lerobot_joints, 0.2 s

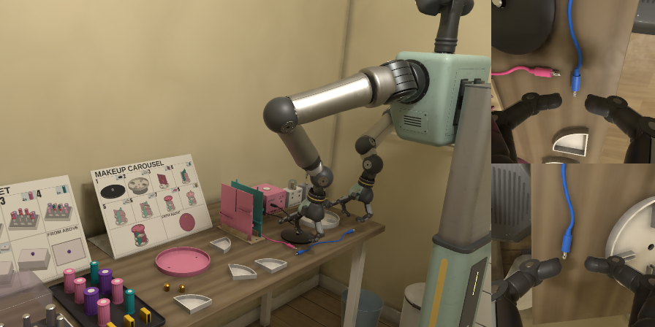R joints 59 14 -111 110 -66 -48 164, 304 6 842, 18 11 -98, 94 28 20, 22, tips 0 -21 129, 23 103 129, 0 19 131, -23 103 129. L joints 59 66 -116 125 -40 -47 133, 291 296 843, 16 4 -99, -99 -2 -17, 23, tips 0 21 129, 23 -103 129, 0 -19 130, -23 -103 129. Torso joints 884. Base. Camera -628 1398 1492, 72 -64 -27, -65 -76 6
{"right_j1.pos": 59.3, "right_j2.pos": 14.1, "right_j3.pos": -110.7, "right_j4.pos": 110.2, "right_j5.pos": -65.7, "right_j6.pos": -48.2, "right_j7.pos": 163.9, "right_grip.pos": 18, "right_thumb_x.pos": 0.0, "right_thumb_y.pos": -20.8, "right_thumb_z.pos": 129.0, "right_index_x.pos": 23.0, "right_index_y.pos": 102.6, "right_index_z.pos": 129.0, "right_middle_x.pos": 0.0, "right_middle_y.pos": 19.3, "right_middle_z.pos": 130.5, "right_ring_x.pos": -23.0, "right_ring_y.pos": 102.6, "right_ring_z.pos": 129.0, "left_j1.pos": 59.4, "left_j2.pos": 65.9, "left_j3.pos": -116.2, "left_j4.pos": 125.1, "left_j5.pos": -39.6, "left_j6.pos": -47.2, "left_j7.pos": 132.9, "left_grip.pos": 18, "left_thumb_x.pos": 0.0, "left_thumb_y.pos": 21.3, "left_thumb_z.pos": 128.8, "left_index_x.pos": 23.0, "left_index_y.pos": -102.7, "left_index_z.pos": 129.2, "left_middle_x.pos": 0.0, "left_middle_y.pos": -19.0, "left_middle_z.pos": 130.3, "left_ring_x.pos": -23.0, "left_ring_y.pos": -102.6, "left_ring_z.pos": 129.2, "t1.pos": 884.3, "forward.pos": 0.0, "left.pos": 0.0, "turn_left.pos": 0.0}

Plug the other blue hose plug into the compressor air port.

{"right_j1.pos": 58.9, "right_j2.pos": 13.4, "right_j3.pos": -110.5, "right_j4.pos": 109.2, "right_j5.pos": -66.4, "right_j6.pos": -48.2, "right_j7.pos": 164.8, "right_grip.pos": 18, "right_thumb_x.pos": 0.0, "right_thumb_y.pos": -20.7, "right_thumb_z.pos": 129.0, "right_index_x.pos": 23.0, "right_index_y.pos": 102.2, "right_index_z.pos": 129.5, "right_middle_x.pos": 0.0, "right_middle_y.pos": 19.7, "right_middle_z.pos": 130.8, "right_ring_x.pos": -23.0, "right_ring_y.pos": 102.2, "right_ring_z.pos": 129.6, "left_j1.pos": 59.1, "left_j2.pos": 65.5, "left_j3.pos": -116.1, "left_j4.pos": 124.6, "left_j5.pos": -39.1, "left_j6.pos": -47.2, "left_j7.pos": 132.7, "left_grip.pos": 18, "left_thumb_x.pos": 0.0, "left_thumb_y.pos": 22.0, "left_thumb_z.pos": 129.0, "left_index_x.pos": 23.0, "left_index_y.pos": -102.2, "left_index_z.pos": 128.7, "left_middle_x.pos": 0.0, "left_middle_y.pos": -18.8, "left_middle_z.pos": 130.1, "left_ring_x.pos": -23.0, "left_ring_y.pos": -103.0, "left_ring_z.pos": 129.1, "t1.pos": 884.2, "forward.pos": 0.0, "left.pos": 0.0, "turn_left.pos": 0.0}
